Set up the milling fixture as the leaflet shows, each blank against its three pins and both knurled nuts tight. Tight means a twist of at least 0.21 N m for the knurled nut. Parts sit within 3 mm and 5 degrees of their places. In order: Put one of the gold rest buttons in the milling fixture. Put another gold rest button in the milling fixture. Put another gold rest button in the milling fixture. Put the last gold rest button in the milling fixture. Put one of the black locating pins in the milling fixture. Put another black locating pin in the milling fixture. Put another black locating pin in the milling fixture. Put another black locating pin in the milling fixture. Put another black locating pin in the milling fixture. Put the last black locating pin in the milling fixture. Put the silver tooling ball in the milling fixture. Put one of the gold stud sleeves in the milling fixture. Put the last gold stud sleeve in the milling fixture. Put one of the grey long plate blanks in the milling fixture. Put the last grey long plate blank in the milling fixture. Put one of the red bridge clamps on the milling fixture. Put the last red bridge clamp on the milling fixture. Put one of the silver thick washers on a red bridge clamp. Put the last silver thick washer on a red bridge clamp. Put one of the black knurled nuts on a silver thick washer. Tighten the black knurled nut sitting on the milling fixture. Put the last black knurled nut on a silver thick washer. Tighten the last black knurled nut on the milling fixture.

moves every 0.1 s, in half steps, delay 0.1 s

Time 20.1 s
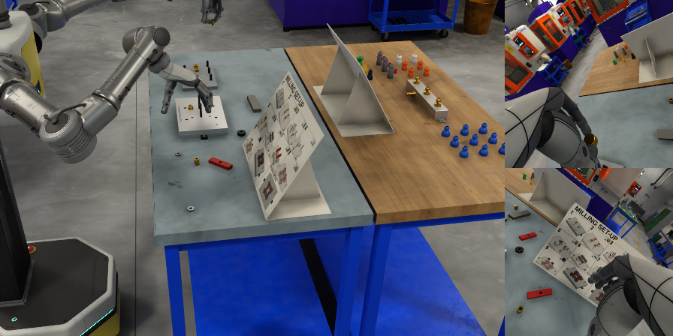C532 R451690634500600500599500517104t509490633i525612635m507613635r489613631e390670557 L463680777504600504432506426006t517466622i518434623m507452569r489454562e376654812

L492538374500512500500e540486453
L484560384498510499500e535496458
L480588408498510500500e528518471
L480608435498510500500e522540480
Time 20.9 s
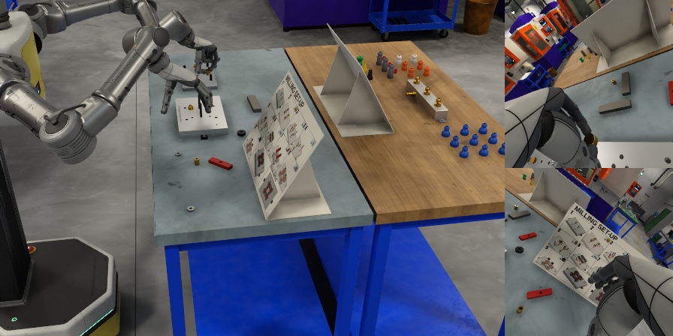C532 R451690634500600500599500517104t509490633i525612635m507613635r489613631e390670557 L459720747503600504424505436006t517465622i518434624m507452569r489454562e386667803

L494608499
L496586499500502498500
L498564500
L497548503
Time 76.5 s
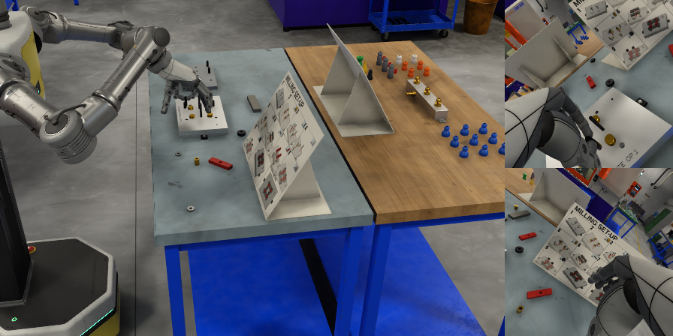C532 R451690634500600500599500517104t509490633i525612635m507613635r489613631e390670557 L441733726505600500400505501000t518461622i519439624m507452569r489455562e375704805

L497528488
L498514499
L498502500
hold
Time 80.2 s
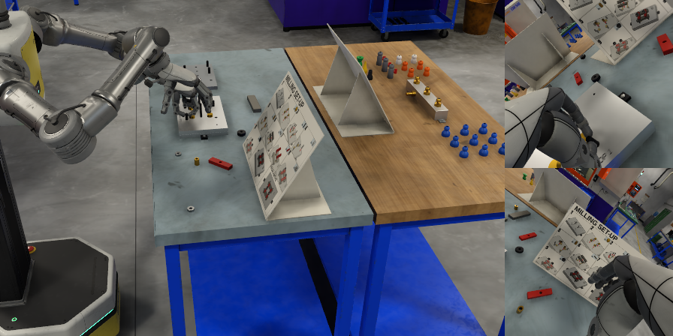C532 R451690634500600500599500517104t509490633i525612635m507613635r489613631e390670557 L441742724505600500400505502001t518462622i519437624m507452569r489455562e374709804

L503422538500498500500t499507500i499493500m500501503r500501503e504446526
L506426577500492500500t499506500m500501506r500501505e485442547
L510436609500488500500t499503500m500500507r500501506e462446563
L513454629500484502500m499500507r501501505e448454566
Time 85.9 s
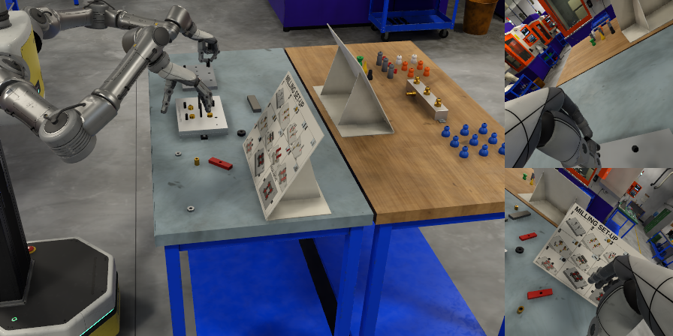C532 R451690634500600500599500517104t509490633i525612635m507613635r489613631e390670557 L455733822505600503413506451000t518460622i519439624m507452573r489455565e344689833

L515454367t500495499m500500498r500499498
L515466360t500495499i501505498
L515476358t500495499m500500498r500500498
L514484356t500496499e583514443
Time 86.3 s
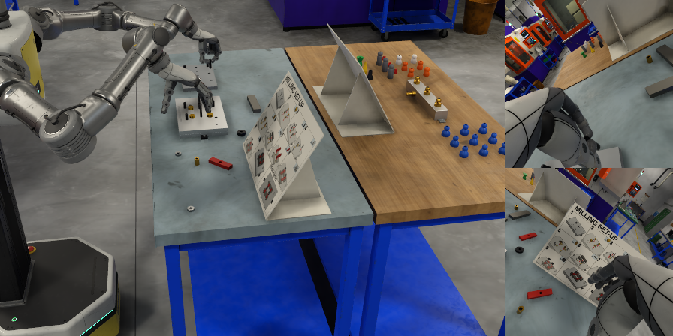C532 R451690634500600500599500517104t509490633i525612635m507613635r489613631e390670557 L459725794505600503413506451000t518459622i519439624m507452571r489454563e357691825

L514490356e585514434
L514494356500500500500e583518426
L514500356e581520418
L515506358e578516413
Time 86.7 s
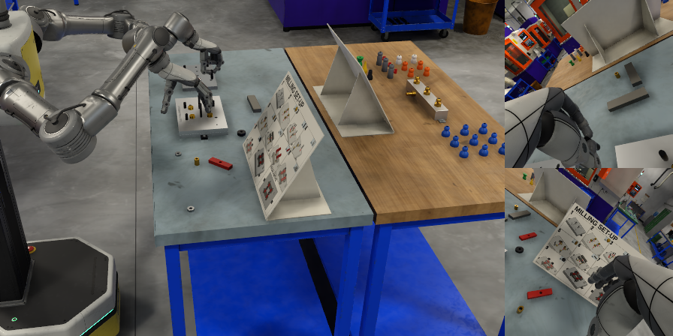C532 R451690634500600500599500517104t509490633i525612635m507613635r489613631e390670557 L462724764505600503413506451000t518459622i519439624m507452570r489455562e374695811

L515516360t500495498m500500499
L514522365
L512532382
L509538409t500496498r500499499
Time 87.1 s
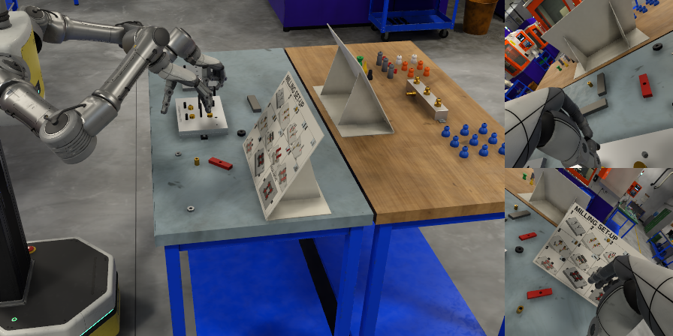C532 R451690634500600500599500517104t509490633i525612635m507613635r489613631e390670557 L466729736504600503413505451000t518459622i519439624m507452569r489455562e387699791

L502544442t500496498e517520453
L500540473t500496499
L498530492t500495499
hold
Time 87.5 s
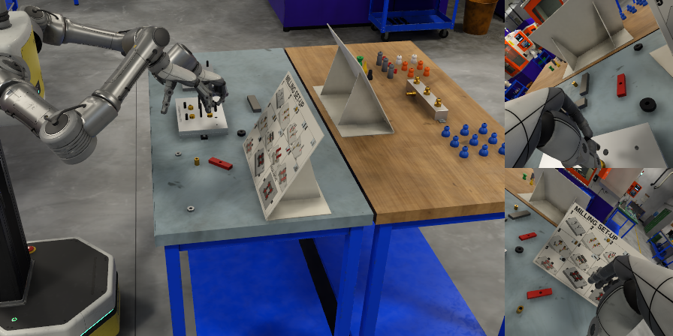C532 R451690634500600500599500517104t509490633i525612635m507613635r489613631e390670557 L467737727504600503413505451000t518460622i519439624m507452569r489454562e389703785

Lt500495498
Lt500495498
Lt500495498
Lt500496498
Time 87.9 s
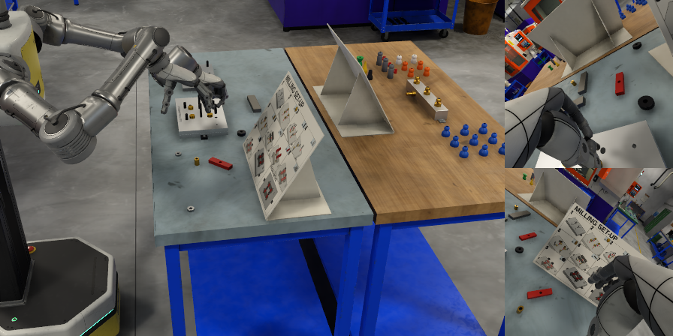C532 R451690634500600500599500517104t509490633i525612635m507613635r489613631e390670557 L467738727505600503413505451000t518459622i519439624m507452569r489454562e389703785

Lt500496498
L497498505t500495499
Lt500495499
Lt500495499
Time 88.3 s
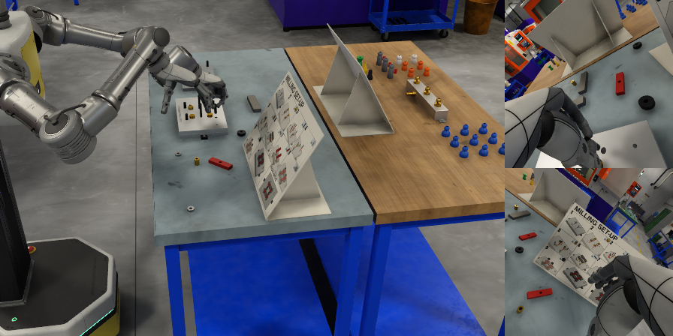C532 R451690634500600500599500517104t509490633i525612635m507613635r489613631e390670557 L466738728505600503413505451000t518459622i519439624m507452569r489454562e389704785

L499498502t500495498
Lt500496498
L499500502t500496498
L498506500t500496498
L498512499t500495499
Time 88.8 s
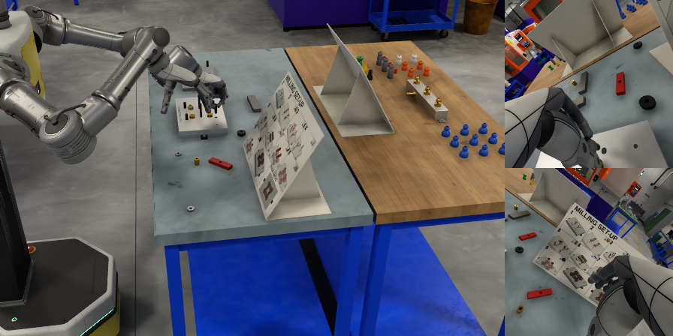C532 R451690634500600500599500517104t509490633i525612635m507613635r489613631e390670557 L467739728505600503413505451000t518460622i519439624m507452569r489454562e389704785

L498512499t500495499
L498510500t500495499
L496508501t500495498
L496506501t500496498
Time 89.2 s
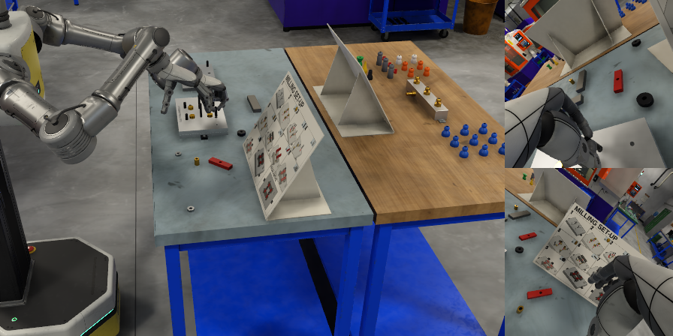C532 R451690634500600500599500517104t509490633i525612635m507613635r489613631e390670557 L467741728505600503413505451000t518459622i519439624m507452569r489454562e388705785

L498506500t500496498
L499506502t500496498
Lt500495499
Lt500495499
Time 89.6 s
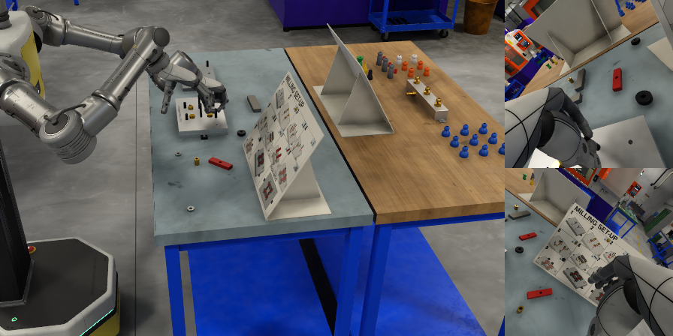C532 R451690634500600500599500517104t509490633i525612635m507613635r489613631e390670557 L467743728505600503413505451000t518460622i519439624m507452569r489454562e388706785

Lt500495499
Lt500495498
Lt499495498
L496502501t499495498
L496504501t499495498
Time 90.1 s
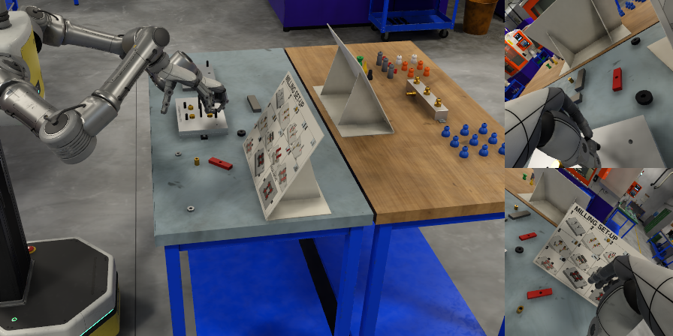C532 R451690634500600500599500517104t509490633i525612635m507613635r489613631e390670557 L467743728505600503413505451000t518459622i519439624m507452569r489454562e388706785

Lt499495498
Lt499495498
Lt499495498
Lt499495498
L499500502t499497499i500503498
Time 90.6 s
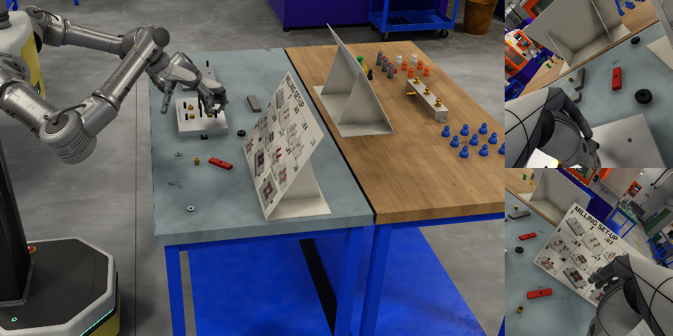C532 R451690634500600500599500517104t509490633i525612635m507613635r489613631e390670557 L467743728505600503413505451000t518459622i519439624m507452569r489454562e388706785

L499504502t500499500i500501500
L498508500t500501500i500499500
L498508500
L499500502t500501500i500499500
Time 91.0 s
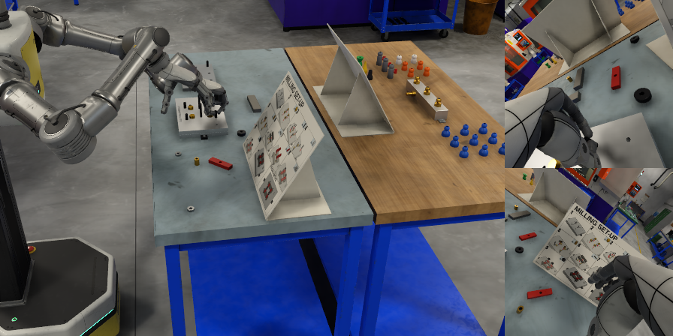C532 R451690634500600500599500517104t509490633i525612635m507613635r489613631e390670557 L467745727505600503413505451000t518461622i519438624m507452569r489454562e388707784

L497478503t500501500i500499500
L497454503t500503500i500497500
L495426505t499507500i499493500m500501503r500501503e516460504
L494406516m500500506r500501505e514450513
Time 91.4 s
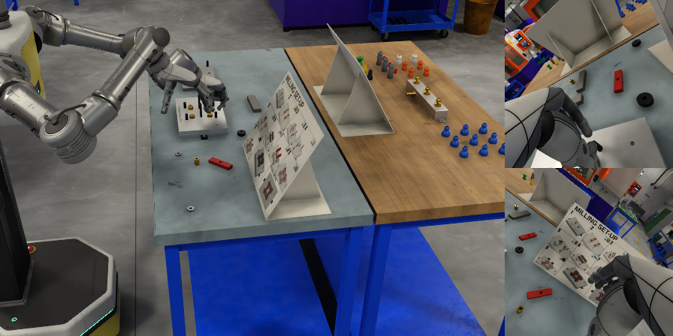C532 R451690634500600500599500517104t509490633i525612635m507613635r489613631e390670557 L466737728505600503413506451004t517464622i519434624m507453570r489454562e389703785

L481402550m500501507r500502507e498450542
L468416586m500500507e474464570
L457440620i500500499r500501504e451474592
L452462633r500501503e434480601
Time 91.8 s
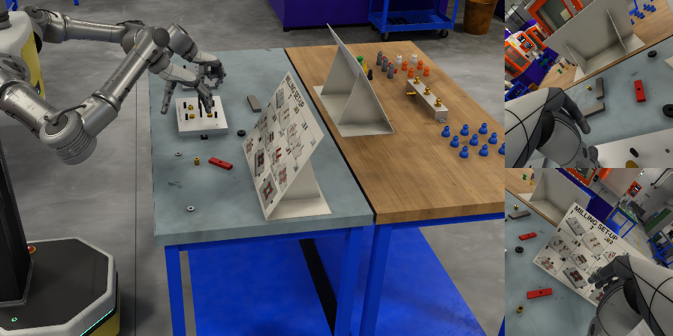C532 R451690634500600500599500517104t509490633i525612635m507613635r489613631e390670557 L461720743505600503413506451010t517468622i518430624m507453579r489456569e384695799

L449478638m500500501e420484602
L451486638m500500501e412486596
L451492638e403484592
L449496638e397480585
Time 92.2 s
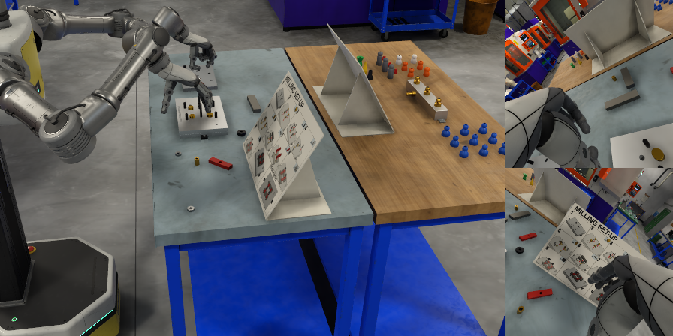C532 R451690634500600500599500517104t509490633i525612635m507613635r489613631e390670556 L451717772505600503413506452010t517468622i518430623m507453580r489457571e365692820

L449498638e393476576
L451500636e392472565
L451504636e392470555
L451508636e392466547
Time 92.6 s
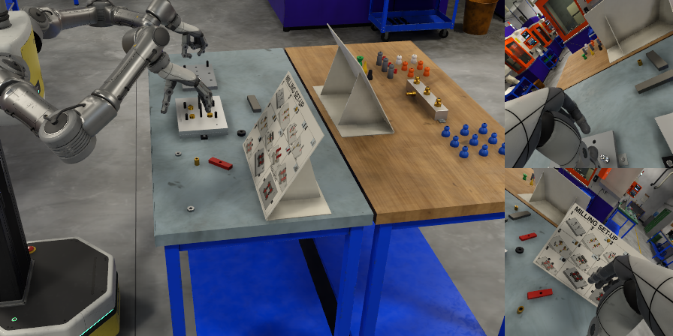C532 R451690634500600500599500517104t509490633i525612635m507613635r489613631e390670557 L441717801505600503413505451010t517468622i518430623m507453580r489457571e342686834

L450514634e396462538
L450522632
L454540624
L459560611
